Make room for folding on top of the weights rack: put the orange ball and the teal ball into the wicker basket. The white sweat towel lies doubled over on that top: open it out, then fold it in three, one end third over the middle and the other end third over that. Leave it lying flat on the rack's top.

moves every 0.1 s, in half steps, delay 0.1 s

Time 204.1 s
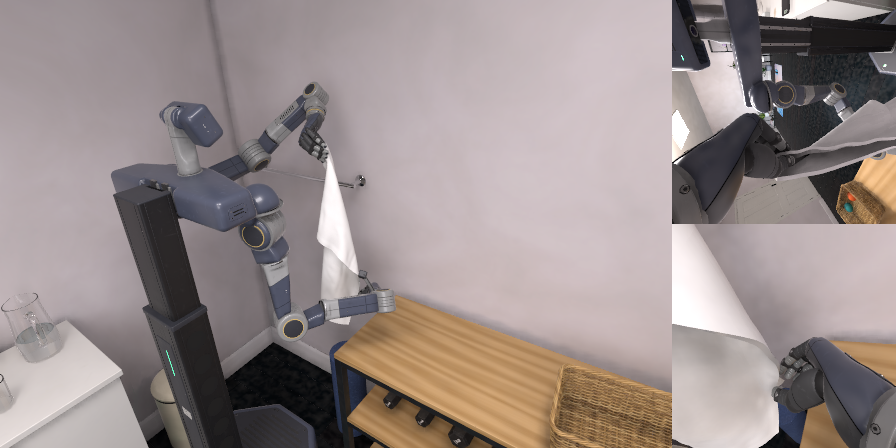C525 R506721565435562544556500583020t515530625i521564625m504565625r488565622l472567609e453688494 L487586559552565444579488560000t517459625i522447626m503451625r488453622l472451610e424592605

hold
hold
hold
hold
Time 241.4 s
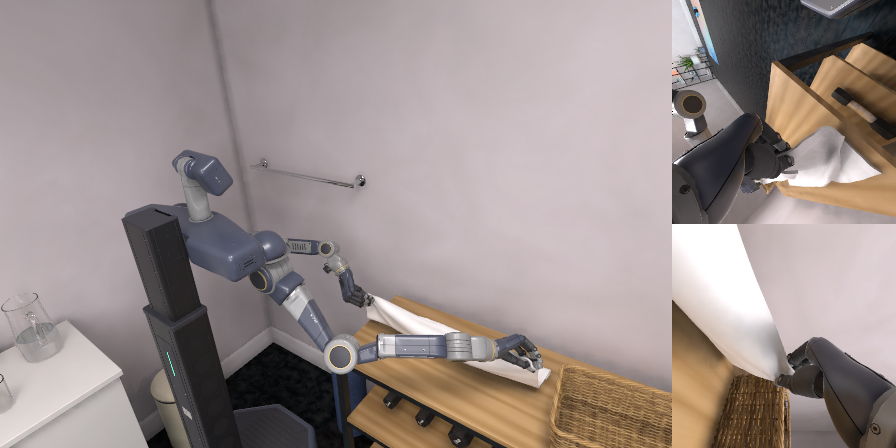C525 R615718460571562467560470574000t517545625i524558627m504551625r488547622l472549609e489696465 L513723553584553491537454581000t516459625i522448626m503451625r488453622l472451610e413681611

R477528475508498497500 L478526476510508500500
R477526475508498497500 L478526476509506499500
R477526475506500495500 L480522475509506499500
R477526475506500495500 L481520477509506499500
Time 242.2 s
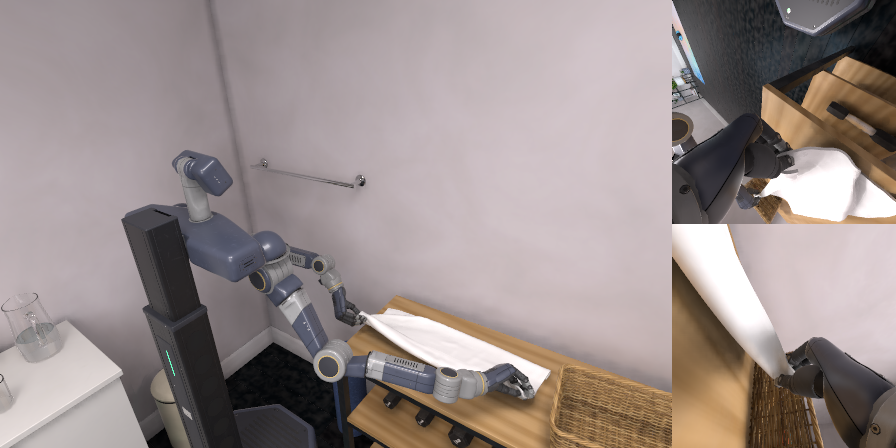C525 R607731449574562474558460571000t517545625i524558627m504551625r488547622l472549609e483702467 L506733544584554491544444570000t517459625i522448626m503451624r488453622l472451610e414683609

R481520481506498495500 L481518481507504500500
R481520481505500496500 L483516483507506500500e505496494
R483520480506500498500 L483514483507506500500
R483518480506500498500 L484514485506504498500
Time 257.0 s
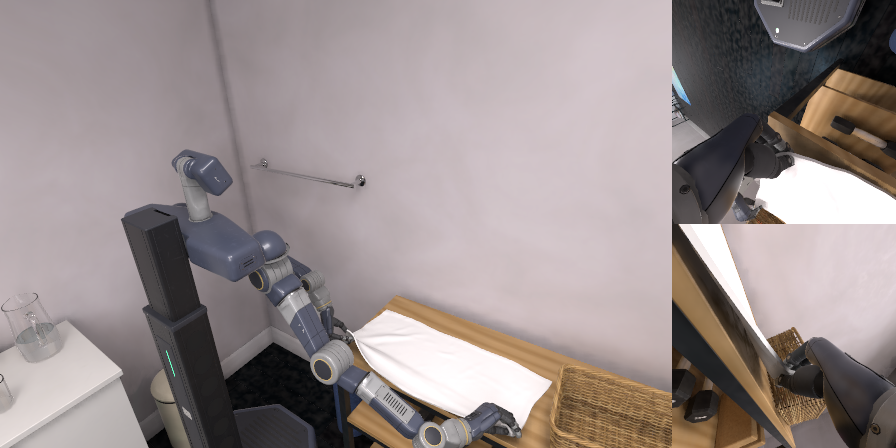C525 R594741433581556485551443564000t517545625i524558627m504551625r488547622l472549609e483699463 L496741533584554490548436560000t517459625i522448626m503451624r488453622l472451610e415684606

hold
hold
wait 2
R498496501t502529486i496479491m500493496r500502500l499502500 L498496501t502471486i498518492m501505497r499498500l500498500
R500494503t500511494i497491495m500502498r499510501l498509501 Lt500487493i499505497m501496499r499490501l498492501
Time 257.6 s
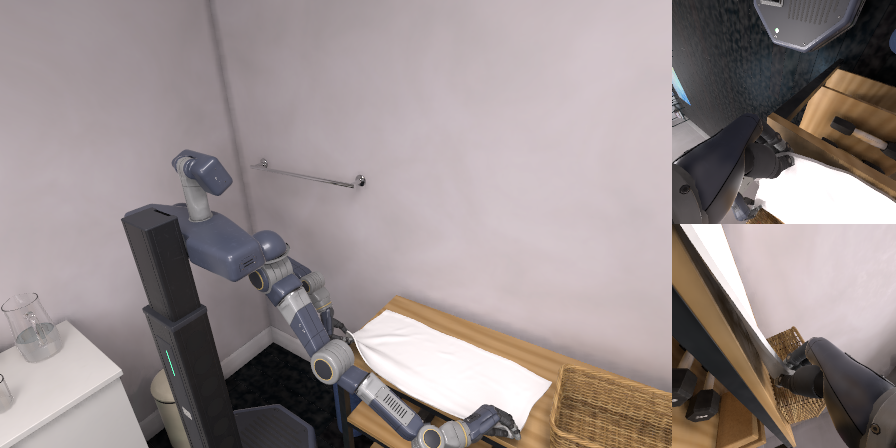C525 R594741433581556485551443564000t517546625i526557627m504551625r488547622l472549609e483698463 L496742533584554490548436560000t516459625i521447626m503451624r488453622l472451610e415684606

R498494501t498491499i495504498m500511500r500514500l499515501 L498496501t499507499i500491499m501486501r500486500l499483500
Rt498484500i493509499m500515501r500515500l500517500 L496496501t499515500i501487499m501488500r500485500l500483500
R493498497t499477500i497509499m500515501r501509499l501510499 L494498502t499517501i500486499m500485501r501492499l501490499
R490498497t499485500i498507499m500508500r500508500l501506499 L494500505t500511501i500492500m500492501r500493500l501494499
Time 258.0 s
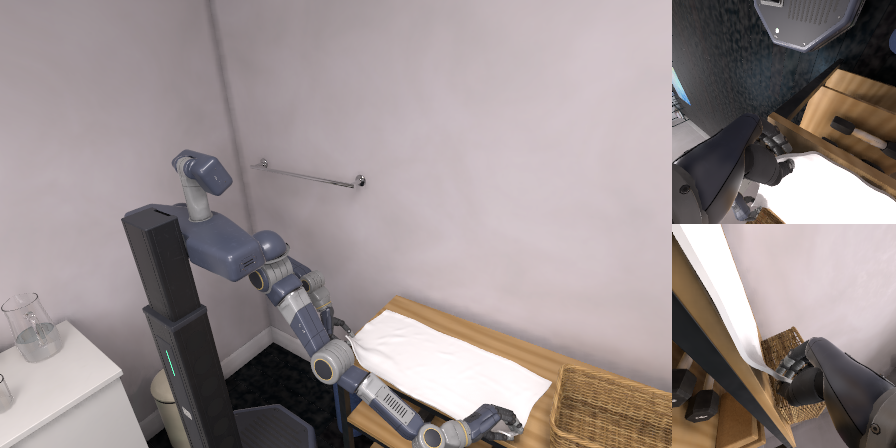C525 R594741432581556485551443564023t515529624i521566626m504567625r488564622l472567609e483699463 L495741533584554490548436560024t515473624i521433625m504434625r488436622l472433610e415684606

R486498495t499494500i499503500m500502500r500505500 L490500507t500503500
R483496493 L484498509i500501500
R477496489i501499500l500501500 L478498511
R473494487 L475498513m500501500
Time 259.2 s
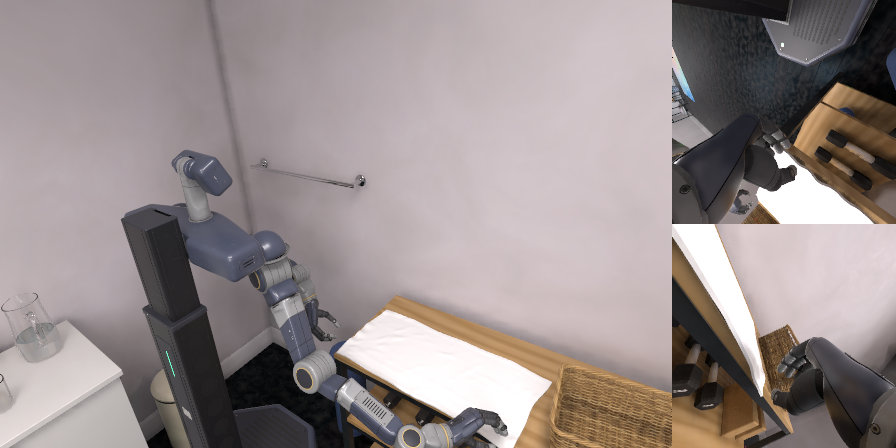C525 R582738429579559483556441558026t515526624i521567625m504568625r488568622l472570609e469709466 L480739544580559493548443566026t515474624i521433625m504433626r487433622l472430609e401687618

R492468516512516506500e484526539 L471464528481478521500
R493464515512516506500t500496500i500505500m500504500r500504500l500505500 L471458528481478521500
R495462516512518506500t500487500i500513500m500513500r500511500l501511500e490518534 L471454531484478522500
R495458516512518506500t500484500i500516500m500514500r500511500l500515500e495516534 L470452534484478522500
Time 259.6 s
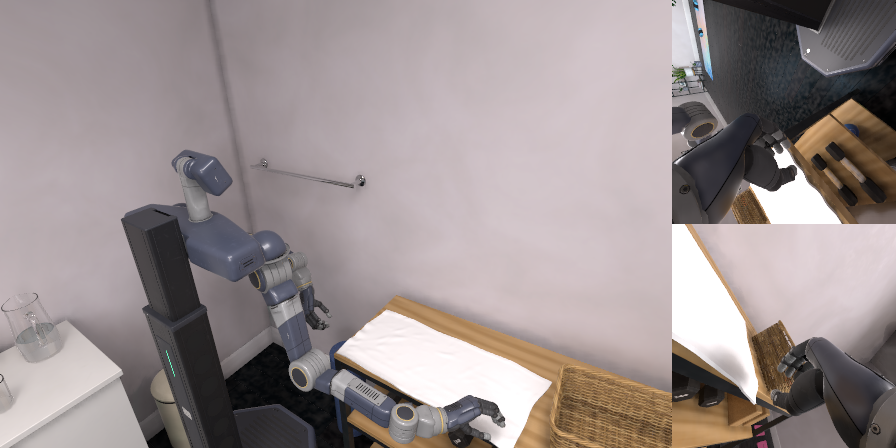C525 R580731433573565479566440545036t515521624i521572625m504573626r488573622l473575609e465714474 L473730550570571496544461581026t515474624i521433625m504433626r487433622l472430609e395685623

R496458515513516508500m500512500r500512500 L469452535481478521500
R499458516513516508500l500506500e503508525 L469452535481478521500
R502460516512518506500 L469452535481478521500
R505466516512518506500e510504525 L470452534482478520500
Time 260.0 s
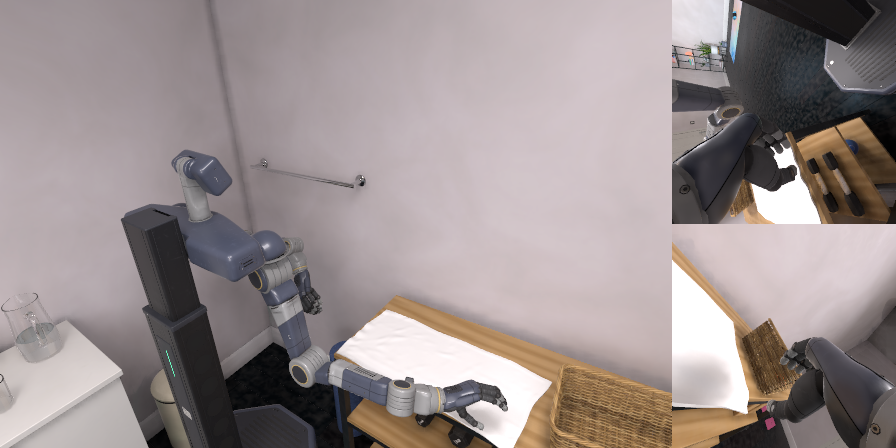C525 R580722436565572476575441528060t515510624i521584625m504584626r487584622l473587609e465716479 L465719559557582495532483593026t515474624i521433625m504433626r487433622l472430609e387684628

R508472514512516506500 L470454537484480522500
R509476513513516508500 L469456535484480522500
R512476513513518508500 L469458535484482519500
R513474515512518506500 L467460536486484515500e466488517
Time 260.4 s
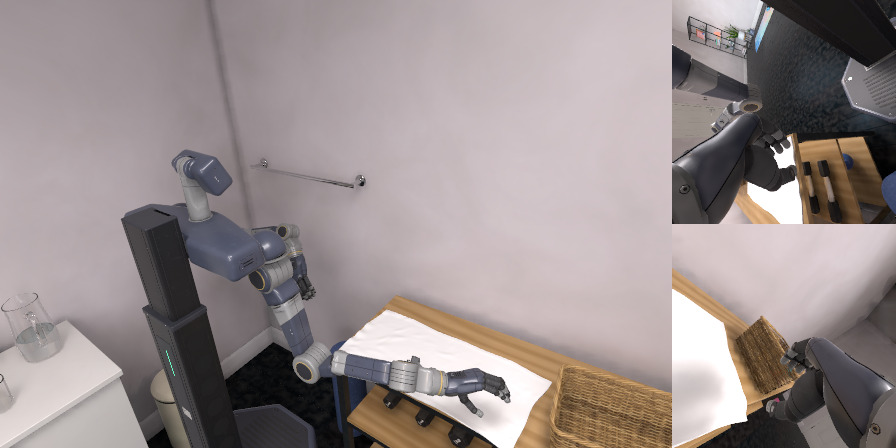C525 R583717440558578475581443513060t515509624i521584625m504585626r487585622l473587609e468716482 L458709567545589492520499598026t515474624i521433625m504433626r487433622l472430609e381683631

R517476517512516506500 L467460536486484515500
R520476520512516506500 L470460534487484517500
R521476519512518506500 L470460534487484517500
R524478520512518506500 L469460535487484517500
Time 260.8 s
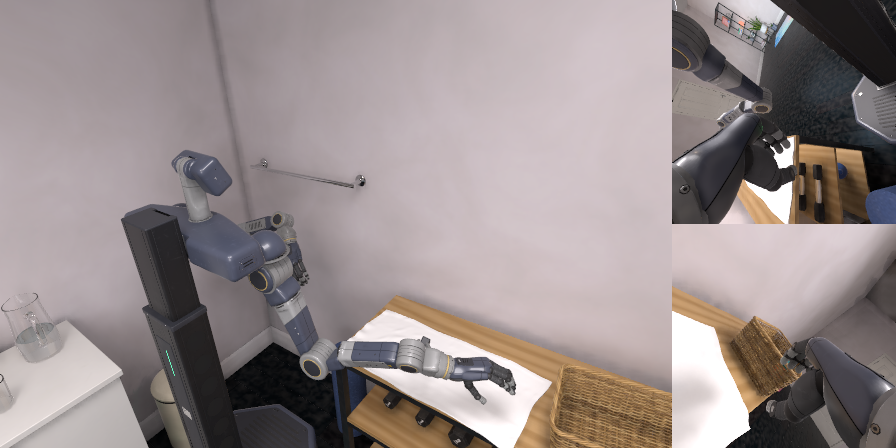C525 R588713444551583475585447497060t515509624i521584625m504585626r488585622l473587609e474714484 L451701574536593488507510599026t515474624i521433625m504433626r487433622l472430609e373681634

R526478523512516506500 L468460538486484515500
R528480524512516506500 L468462538486484515500
R531480522512516506500 L469462540487484517500e468484511
R534482523513516508500 L469462540487484517500
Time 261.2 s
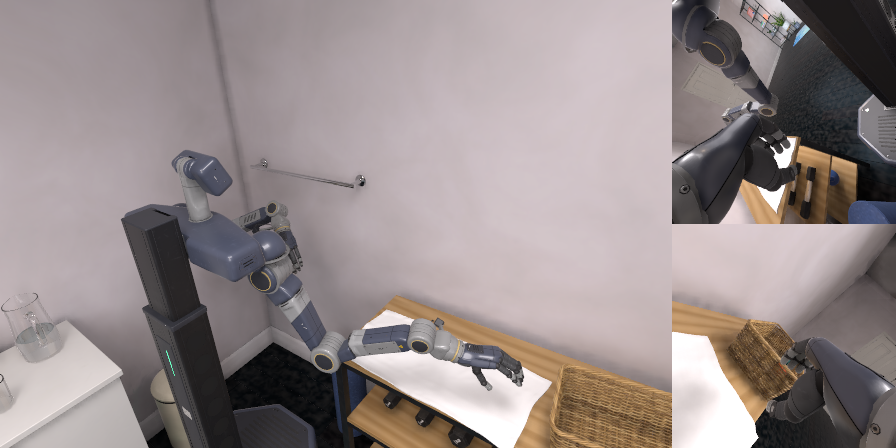C525 R593709448544587477586452484060t515509624i521584625m504585626r488585622l473587609e482710487 L445693581528594483495520598026t515474624i521433625m504433626r487433622l472430609e366679636

R536482523513516508500 L468462541486484518500
R538484525512516506500 L466460542486484518500
R539484526512518506500 L466460542487484517500e467482506
R540484525510518507500 L465460540486484515500
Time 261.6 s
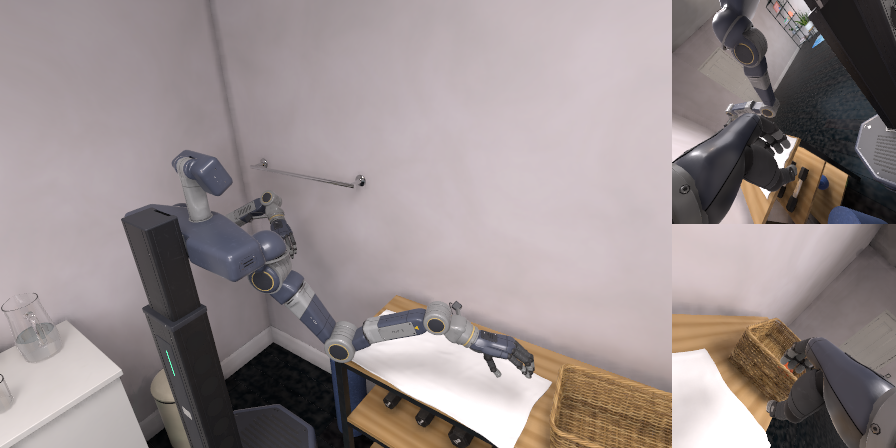C525 R602706454536591481586459468060t515509624i521584625m504585626r488585622l473587609e493703490 L438685590518595475480528594026t515474624i521433625m504433626r487433622l472430609e359676637

R546486526510516507500 L466462542486484515500
R545490524512514506500 L469466540489484515500
R526492516507510503500 L482480523493490510500
R506496505 L492494506
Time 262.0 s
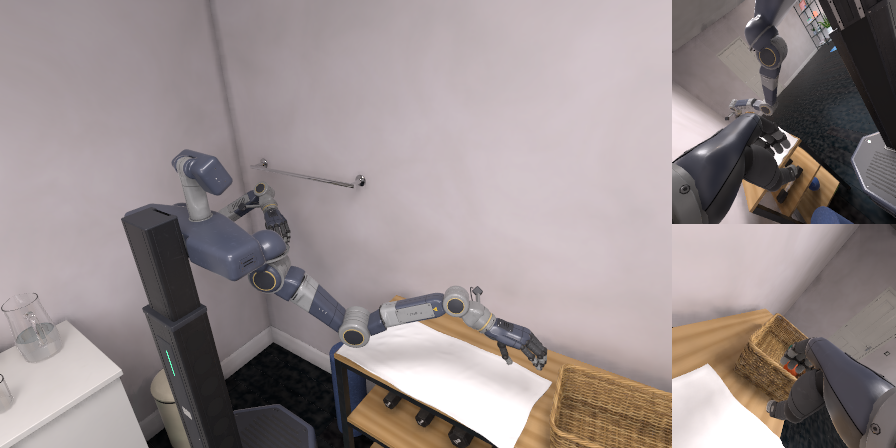C525 R611704459530594484583466456060t515509624i521584625m504585626r488585622l473587609e502694492 L432678598512594469467534588026t515474624i521433625m504433626r487433622l472430609e353674637

hold
hold
hold
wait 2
L497500500
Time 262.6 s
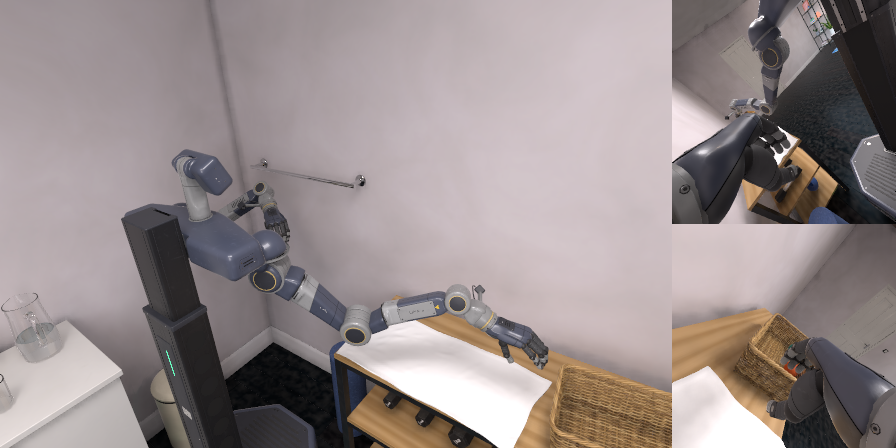C525 R611704459530594484583466456060t515509624i521584625m504585626r488585622l473587609e502694492 L432678597512594469467534588026t515474624i521433625m504433626r487433622l472430609e353674637

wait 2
R497502500e500504500 L497504500e500498503
R497514500e500518500 L497516500e500512503
R497532500e500534500 L497532500e501532502
R497544500e500542500 L497546500e500544500
R497550500e498544501 L497552500e499548498
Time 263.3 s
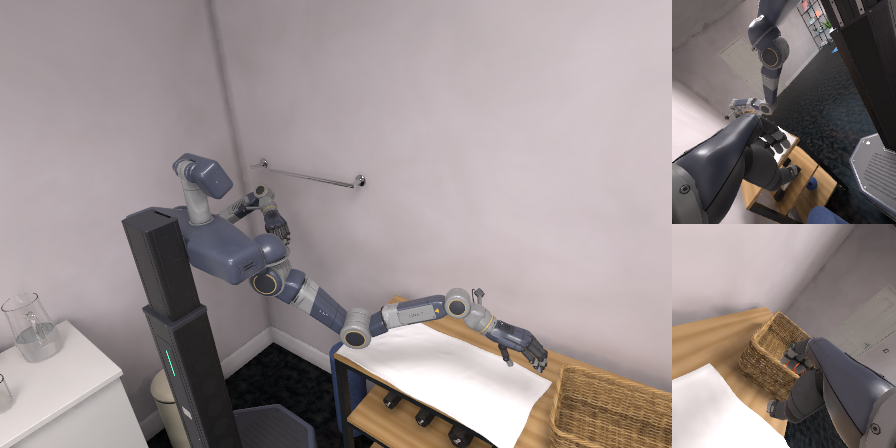C525 R611711459530594484583466456060t515509624i521584625m504585626r488585622l473587609e501700492 L432685597512594469467534588026t515474624i521433625m504433626r487433622l472430609e353680637

R497546500e498542501 L497548500e500546497
R497536500e501538502 L497538500e503540500
R497530500e503536500 L497532500e504536502
R498520501e504532499 L497522500e504528505
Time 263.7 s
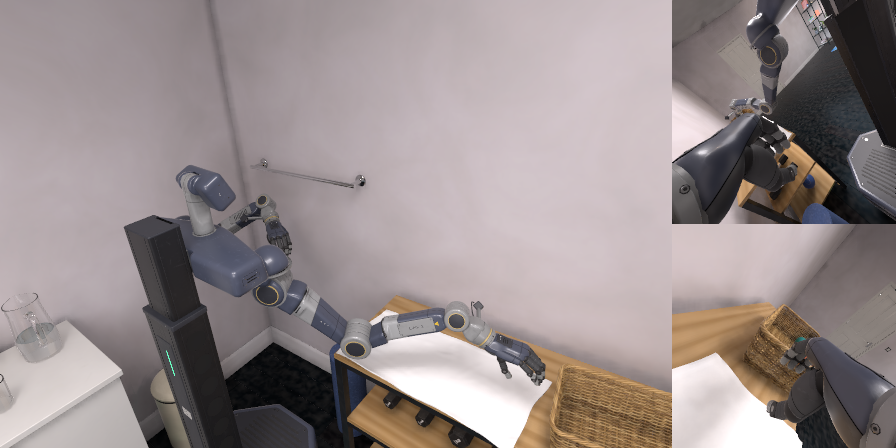C525 R611720459530594484583466456060t515509624i521584625m504585626r488585622l473587609e501710492 L432693597512594469467534588026t515474624i521433625m504433626r487433622l472430609e353689637

hold
hold
L497500500
hold
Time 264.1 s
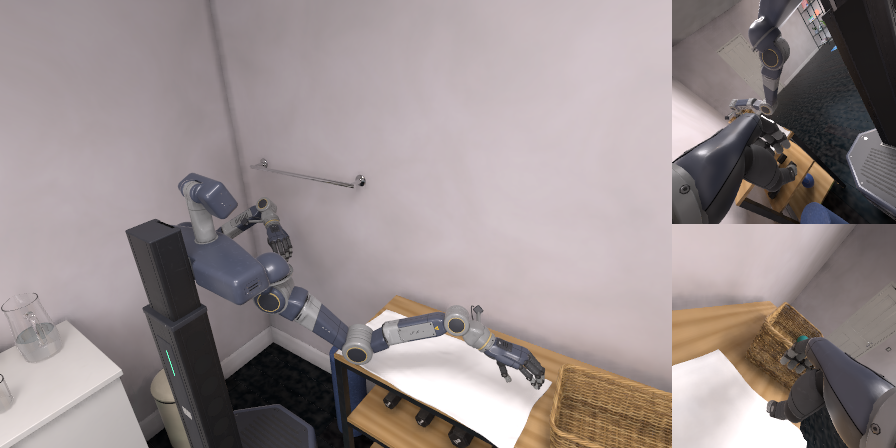C525 R611722459530594484583465456060t515509624i521584625m504585626r488585622l473587609e502711492 L432695597512594469467534588026t515474624i521433625m504433626r487433622l472430609e353690638

R497500500
Rt500508500i500493500m500493500r500493500l500494500
R499502498502502503500t500504500i500499500m500498500r500494500
R498506497505504506500t501512499i499494500m500497499r500494500l500494500
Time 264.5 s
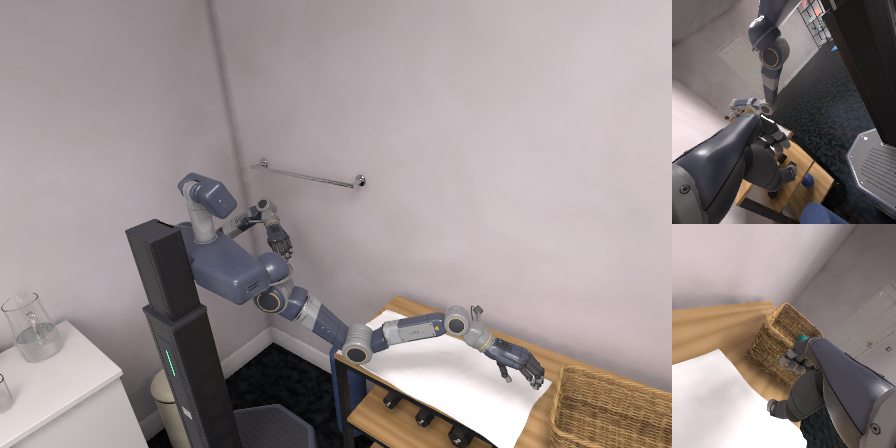C525 R611723459528595485583468455051t515514624i521581625m504581626r488579622l473581610e502711492 L432695597512594469467534588026t515474624i521433625m504433626r487433622l472430609e353691637

R499508496506506508500t500504500i500495500m500495500r500496500l499498500
R499512496507510510500t500503500i500495500m500495500r500494500l500497500
R498518497508512511500t500502500i500495500m500495500l500497500
R499522498509510513500t500501500i500499500m500499500l500496500
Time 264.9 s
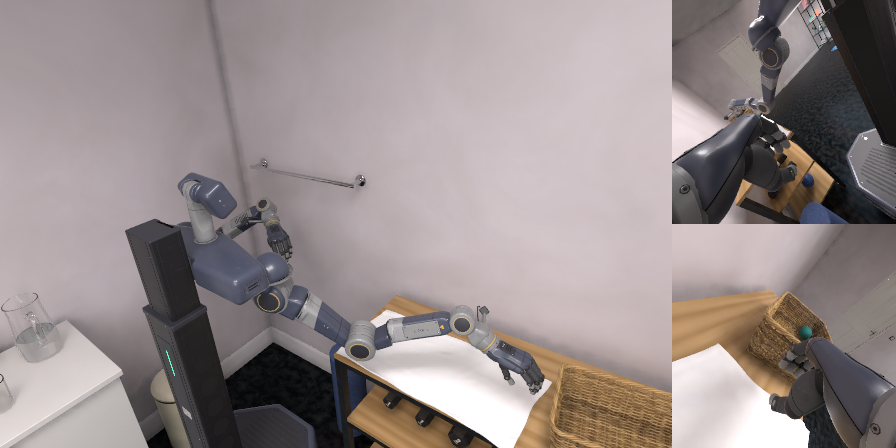C525 R611727458520597488582477448040t515520624i521574625m504575625r488573622l473577610e505707492 L432695597512594469467534588026t515474624i521433625m504433626r487433622l472430609e353691637

R498526497508510514500t501513498i500494499m500497499
R499526496508512514500t500501500i500499500m500499500
R499528496509512513500t501510498i500494499m500496499
R498528497509510513500t499495501i500501501m500498501
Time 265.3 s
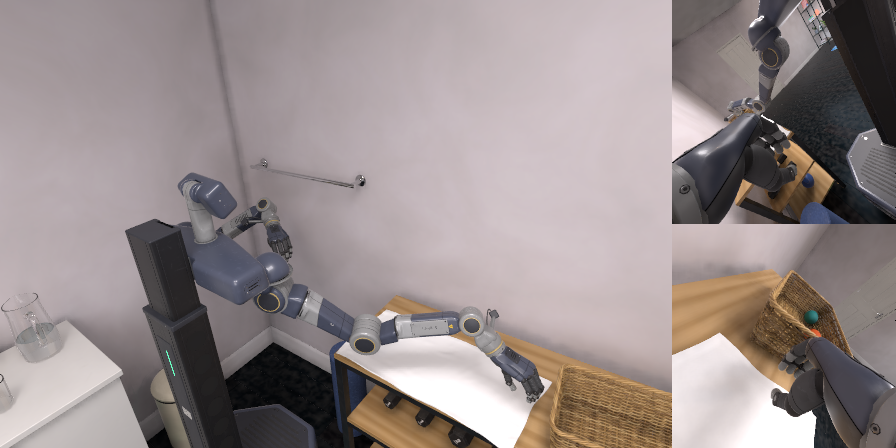C525 R611732458509599493580488441032t516526623i521571625m504573625r488573622l473575610e509700491 L432695597512594469467534588026t515474624i521433625m504433626r487433622l472430609e353691637

R498530497509510513500
R498530497507510510500
R496528498i500501500
R496526498t500499500
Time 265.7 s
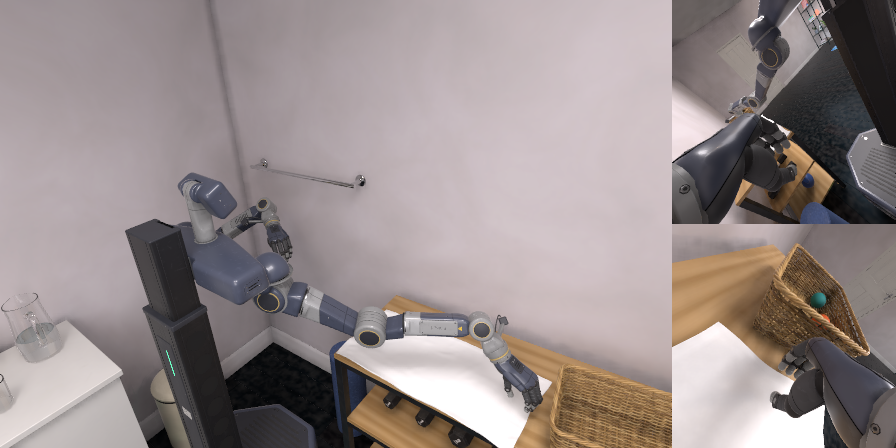C525 R610740458502600498576497435035t515522624i521572626m504572626r488573622l473575610e511695490 L432695597512594469467534588026t515474624i521433625m504433626r487433622l472430609e353691637

R497518500
R497512500
R497510500
R497510500
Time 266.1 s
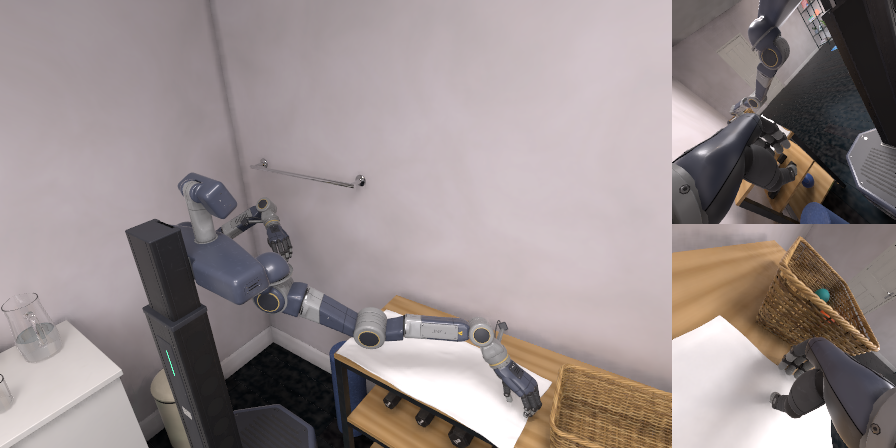C525 R610743457502600498576497435036t515521624i521572625m504572626r488573622l473575610e511695489 L432695597512594469467534588026t515474624i521433625m504433626r487433622l472430609e353691637

R496506501
R496504501
hold
R497502500501500502500m500500499
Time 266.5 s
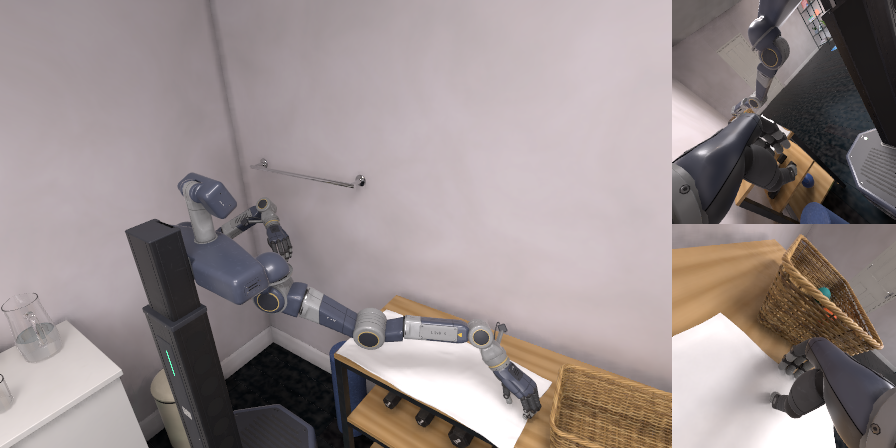C525 R610744457502600498576497435035t515522624i521572625m504572626r488573622l473575610e511696489 L432695597512594469467534588026t515474624i521433625m504433626r487433622l472430609e353691637

hold
hold
R494502502t501500500i500499500r500495500l500495500
R492504503t501510499i500494499m500498500r500494500l500494500
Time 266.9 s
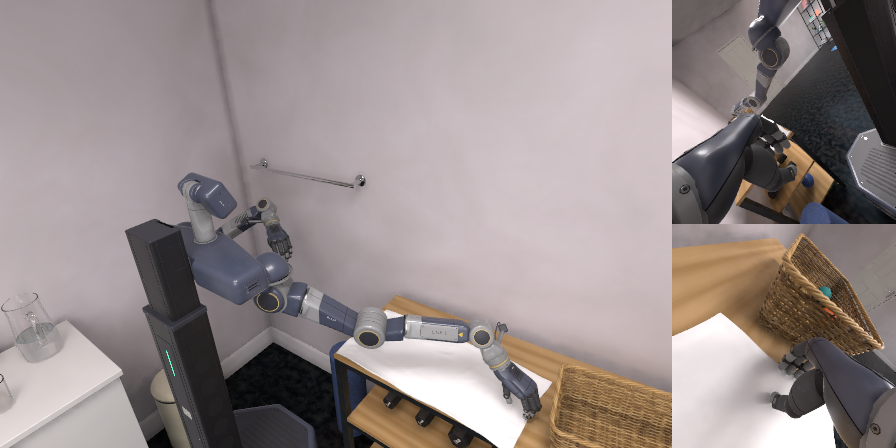C525 R610744457502600498576497435035t515522624i521572625m504572625r488571622l473574610e511695489 L432695597512594469467534588026t515474624i521433625m504433626r487433622l472430609e353691637

R494504505t502521495i499488497m500495499
R492504506t503530490i499484496m500492498l500497500
Rt502525491i500487497m500491498r500497500l500496500
R495500504i500491498m500492499r500496500l500495500
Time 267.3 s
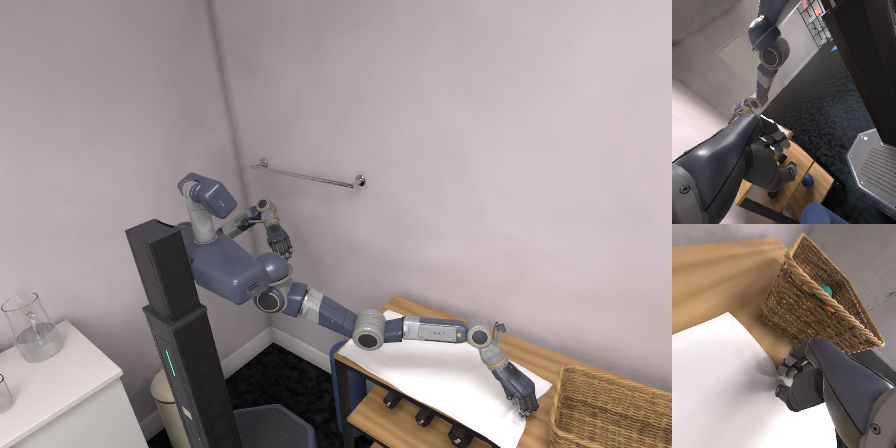C525 R609745458502600498576497435000t517548617i521559623m504563623r488565622l473567610e510697490 L432695597512594469467534588026t515474624i521433625m504433626r487433622l472430609e353691637

R494500505i500491497m500494499r500495500l500495500
R492500506t501507498i499490497m500495499r500495500l500495500
R491498504t501508497i499489496m500495499r500496500l500496500
R491500504t501509497i500489497r500497500l500497500
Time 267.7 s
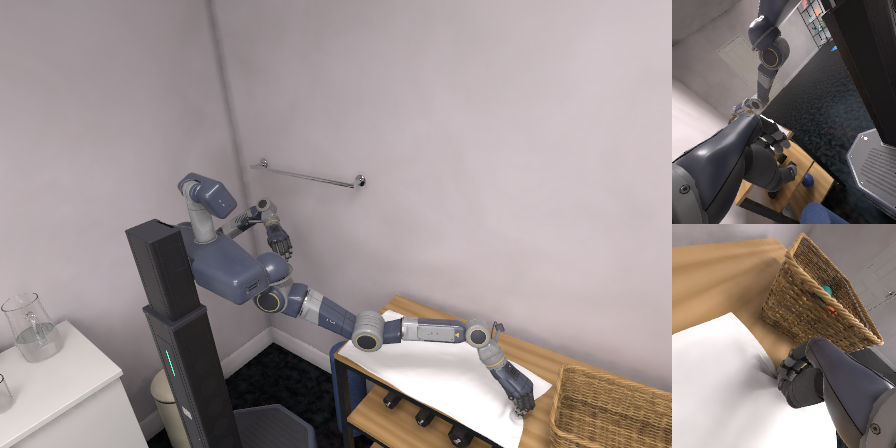C525 R608745459502600498576497435000t516550618i520557623m504558622r488559622l473561610e509699491 L432695597512594469467534588026t515474624i521433625m504433626r487433622l472430609e353691637

R492500503t502510495i500488496m501495499r500497500l500497500
R494498505i500488496r500497500l500497500
R495500504t501511495i499487496m500496500r500497500l500497500
hold
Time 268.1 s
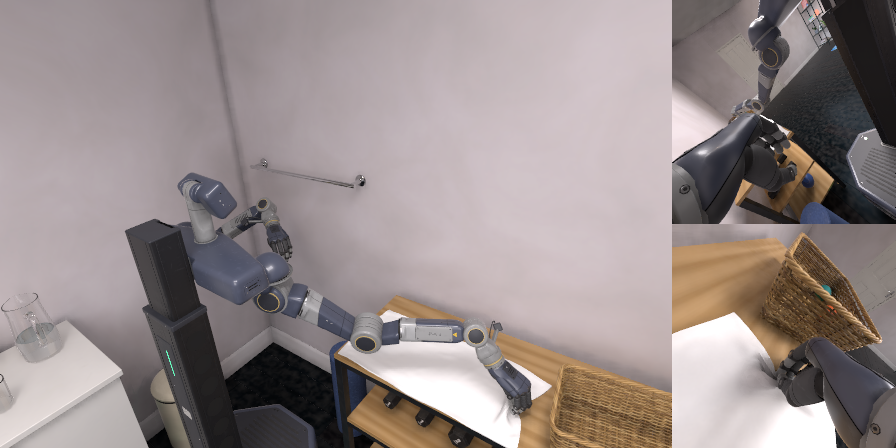C525 R607745460502600498576497435000t517550619i521556624m504556623r488556622l473558610e509701491 L432695597512594469467534588026t515474624i521433625m504433626r487433622l472430609e353691637

Rt501512494i499487495m500496499r500498500l500498500
Rt502514493i500486494m500495498r500497500l500497499
Ri500487495
Rm500496499l500498500
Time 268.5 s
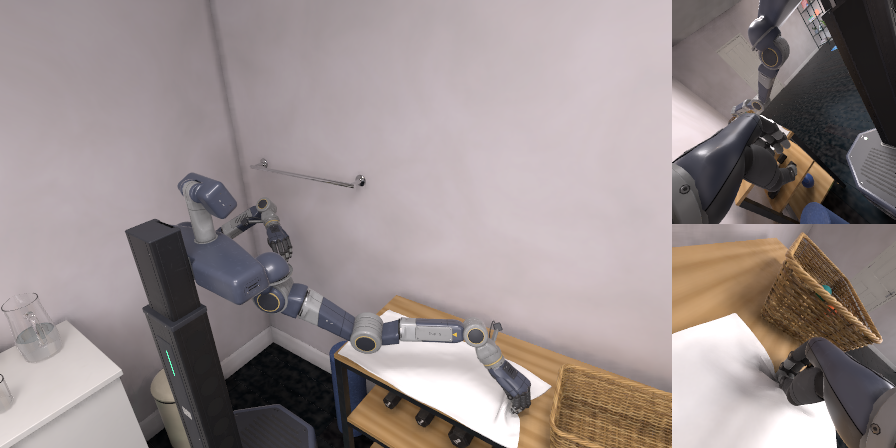C525 R607745460502600498576497435000t516552618i522553624m504553622r488553622l473555609e509701491 L432695597512594469467534588026t515474624i521433625m504433626r487433622l472430609e353691637

Rt502513494r500499499
Ri498487495m501496499r500498500l500499500
Rl500499500
R496494501t503514493l500499500
R494488502i499486494m500496498r500499500l500499500
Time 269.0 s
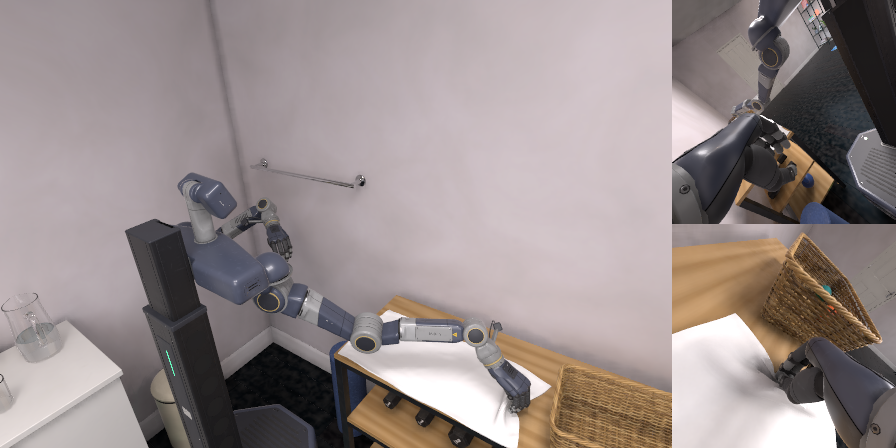C525 R607744460501600498576498435000t516552619i520554625m505552623r488551622l473553609e509701491 L432695597512594469467534588026t515474624i521433625m504433626r487433622l472430609e353691637

R494482502t503515492
R494476505m500495498r500499500l500499500
R490474507t500490505i502499500m500501502r500496500l500497500
R489478505t500492505i502497500m500499502l500496500
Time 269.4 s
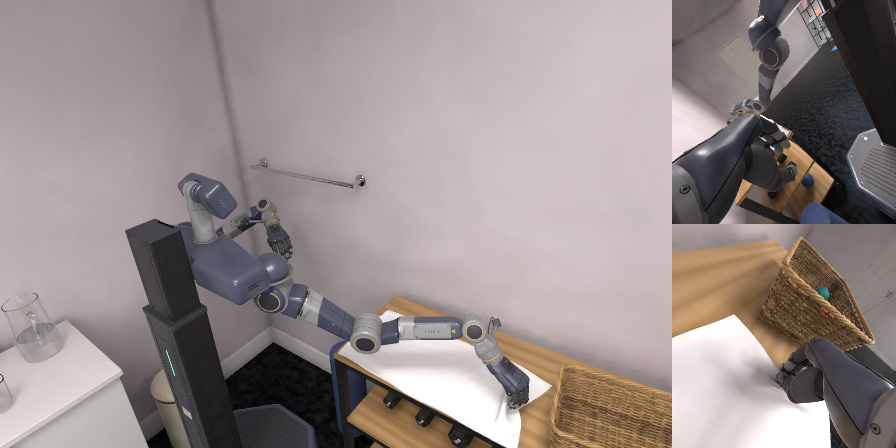C525 R606740461501600498576498435000t515550621i520555625m504552624r488549622l473551609e508702492 L432695597512594469467534588026t515474624i521433625m504433626r487433622l472430609e353691637

R492486503i502496501m500498502
Rt500497503i500495500m500496501
Rt500500501i500493498m500495500
hold
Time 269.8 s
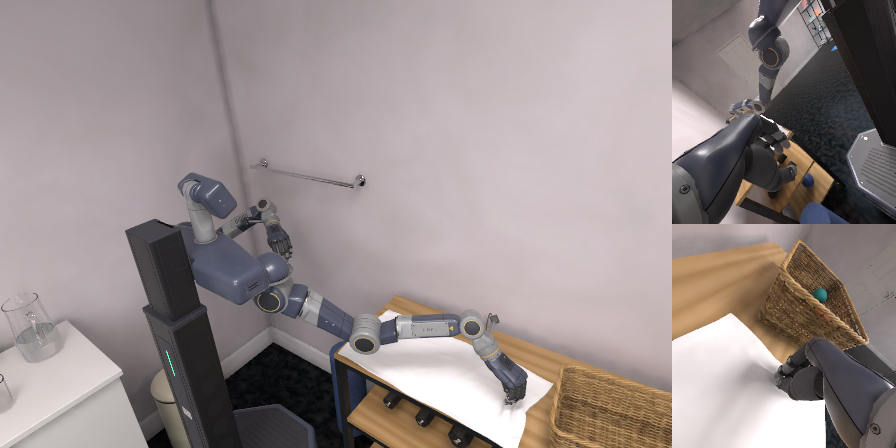C525 R605739461501600498576498435000t515545625i522551626m504548626r488547622l473549609e508703493 L432695597512594469467534588026t515474624i521433625m504433626r487433622l472430609e353691637

Rt500498500i500498499m500501499r500504500l500504500
Ri499500500
hold
Rt500504498i499499499m500500499
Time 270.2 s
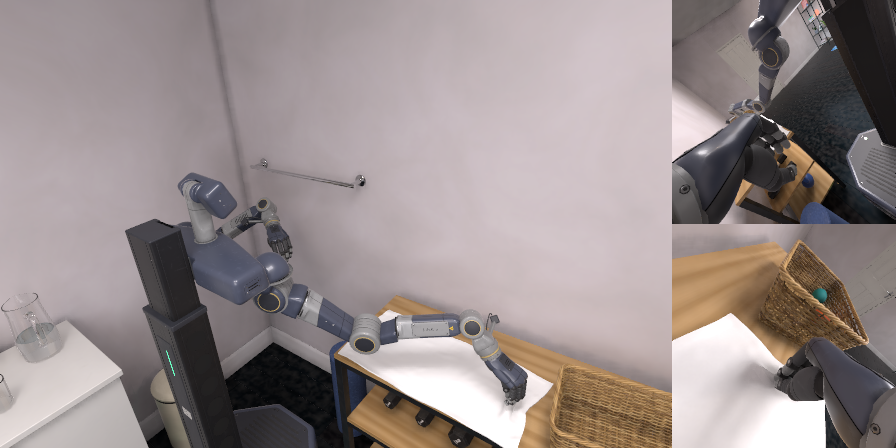C525 R605739461501600498576498435000t515543624i521550626m504550625r488551622l473553609e508703493 L432695597512594469467534588026t515474624i521433625m504433626r487433622l472430609e353691637

Rt501514495i499493497m501497498
Rt502517493i499491496m501496498
Rt503519492i499491496
Rt503517494i500492497m500496498
Rt503516494
Rt503511496i500495498m500497499
Rt501499500i499501500m500500499
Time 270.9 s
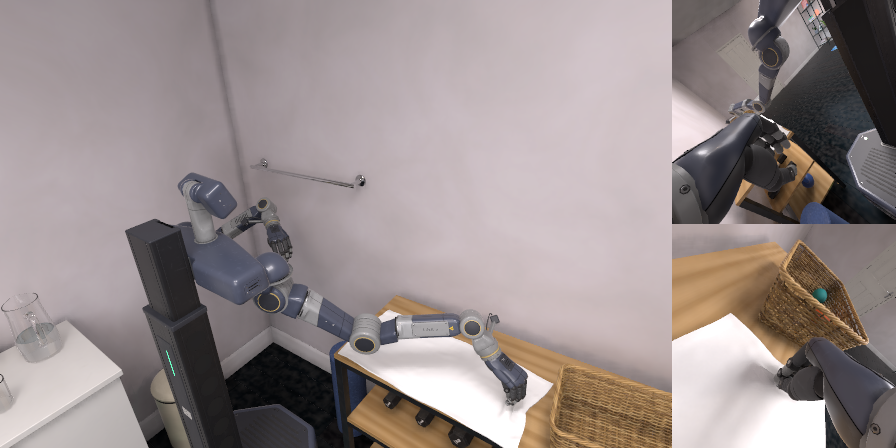C525 R605739461501600498576498435000t514545624i522549625m504550625r488551622l473553609e508703493 L432695597512594469467534588026t515474624i521433625m504433626r487433622l472430609e353691637

Rm500500499
Rt501503499i499499499m500499499
Rt503516494i499493497m500496499
Rt503519492i499492496m501495498
Rt503514495i500494498m501496499
Rt503509497i500497499m500497499
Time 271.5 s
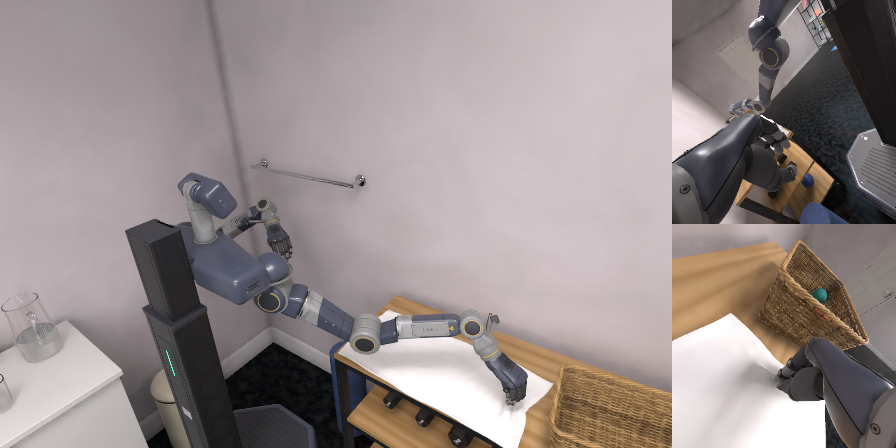C525 R605739461501600498576498435000t513545624i521548625m504550625r488551622l473553609e508703493 L432695597512594469467534588026t515474624i521433625m504433626r487433622l472430609e353691637

Rt502507498i500498499m500498499
Rt502502500i499500500m500499499
Rt502501500
Rt502505498i500499499
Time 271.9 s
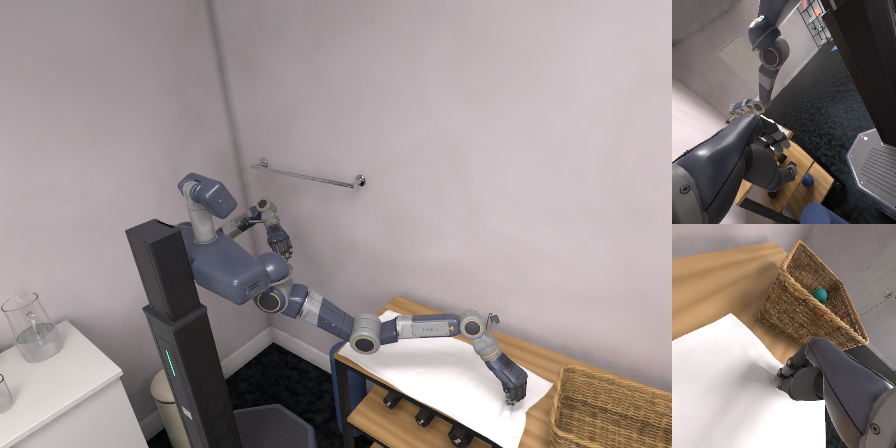C525 R605739461501600498576498435000t514544624i521550626m504551625r488551622l473553609e508703493 L432695597512594469467534588026t515474624i521433625m504433626r487433622l472430609e353691637

Rt502510496i500495497m500497498
Rt502512495i499493497m500496498
Rt502507498i499497499m500498499
Rt502507498
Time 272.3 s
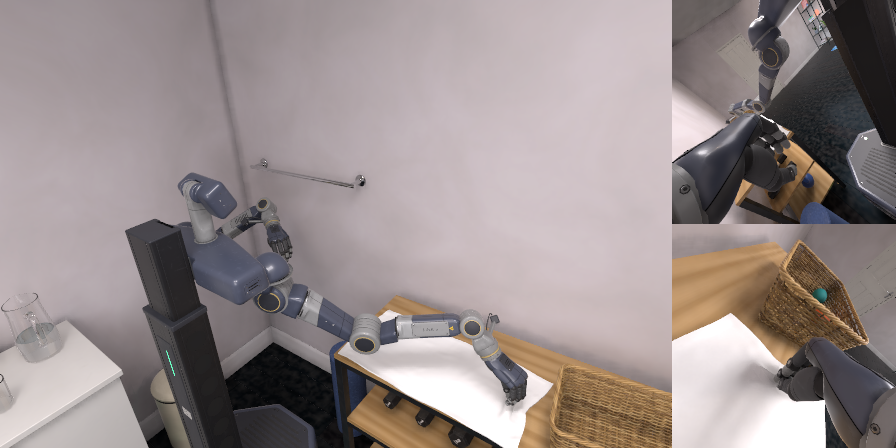C525 R605739461501600498576498435000t513545624i521548625m504550625r488551622l473553609e508703493 L432695597512594469467534588026t515474624i521433625m504433626r487433622l472430609e353691637

Rt503510496i500496498m501497498
Rt503512495i499494497m501496498
Rt503511496i499495498
Rt503510497m500497499
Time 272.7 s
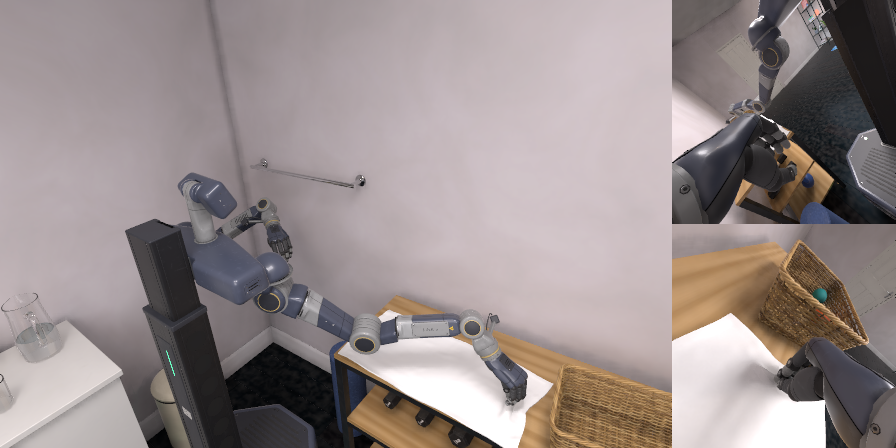C525 R605739461501600498576498435000t513546623i521548625m504551625r488551622l473553609e508703493 L432695597512594469467534588026t515474624i521433625m504433626r487433622l472430609e353691637

Rt504514495i500494498m500495498
Rt503512495i500495498m500496498
Rt503506498i500498499m500498499
Rt502501500i499500500m500499499
Rt502504499i499499500m501498499
hold
Rt503513495i499494497m501496498
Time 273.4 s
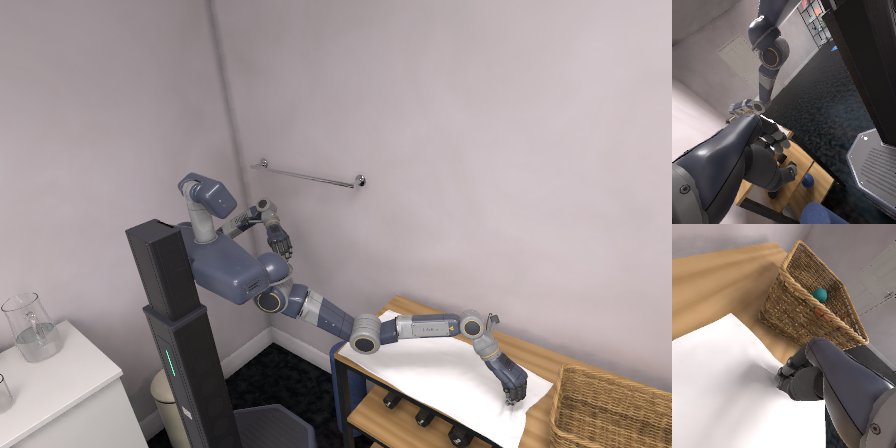C525 R605739461501600498576498435000t513545624i521550626m504551626r488551622l473553609e508703493 L432695597512594469467534588026t515474624i521433625m504433626r487433622l472430609e353691637

Rt503514495i499492497m500495498
Rt504517493i499491496m500494497
hold
Rt503509496i500494497m501496498
Rt504513495i500492497m501495498
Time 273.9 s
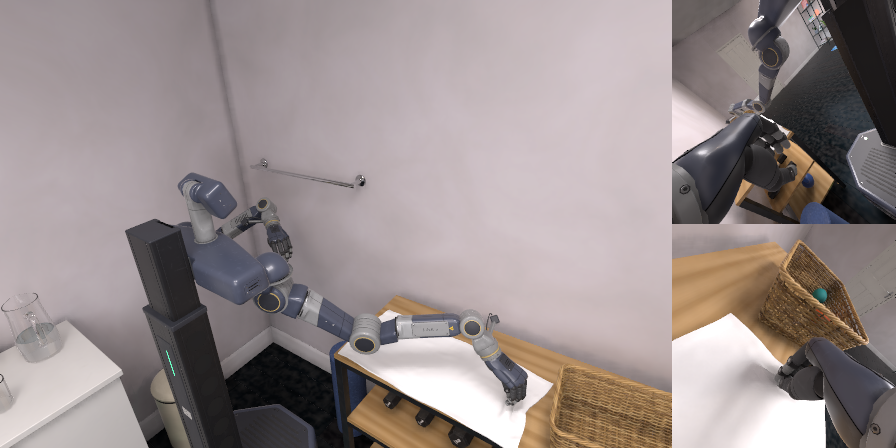C525 R605739461501600498576498435000t513547623i521550625m504552626r488551622l473553609e508703493 L432695597512594469467534588026t515474624i521433625m504433626r487433622l472430609e353691637

Rt504516493i499490496m501494497
Rt504518491i498489495m501493496
Rt503513494i499491496m500494497
Rt504515493i499490496m500493497
Rt505520491i499488495m500492496
Rt504517492i498489495m501493496
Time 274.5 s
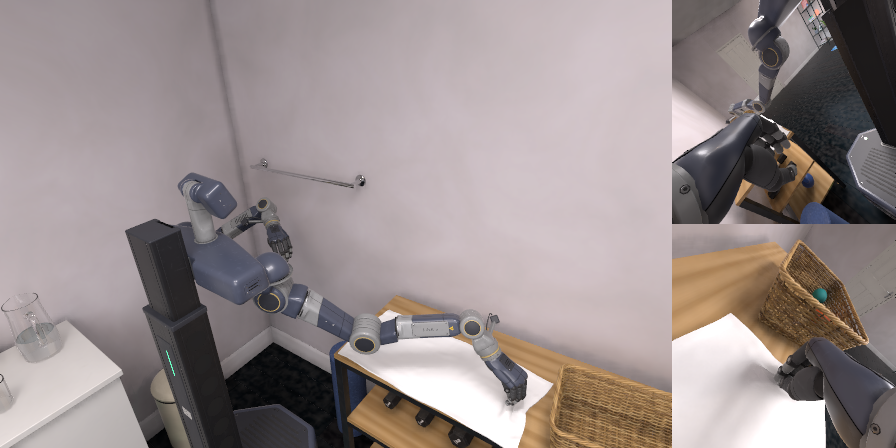C525 R605739461501600498576498435000t513548622i521549625m503551626r488551622l473553609e508703493 L432695597512594469467534588026t515474624i521433625m504433626r487433622l472430609e353691637

Rt504512495i499492496m501494497
Rt504511495i499493497
Rt505515493i500490496m501493496
Rt505516492
Rt504515493
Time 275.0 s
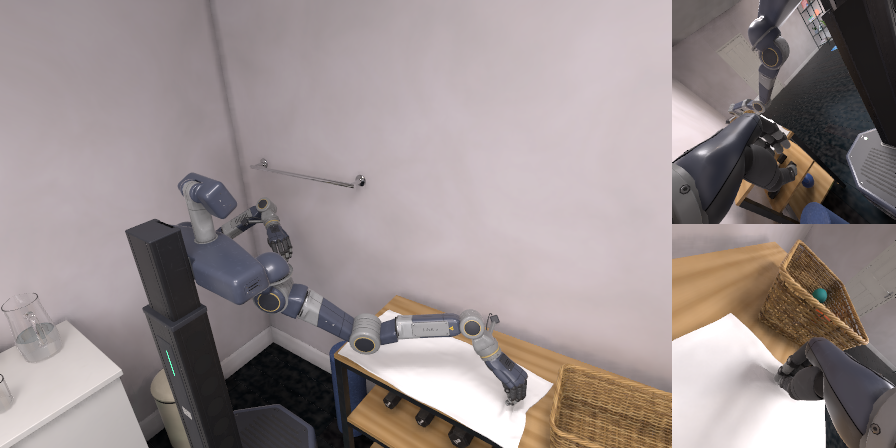C525 R605739461501600498576498435000t513550622i522548625m503552625r488551622l473553609e508703493 L432695597512594469467534588026t515474624i521433625m504433626r487433622l472430609e353691637

Rt504515493
Rt504515493
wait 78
R503496493501498502500
R509496486502496503500t503509496i498496498m501498498r500504500l499504501
R518498480505496504500t502489501i500510501m500508500r499514501l498514501
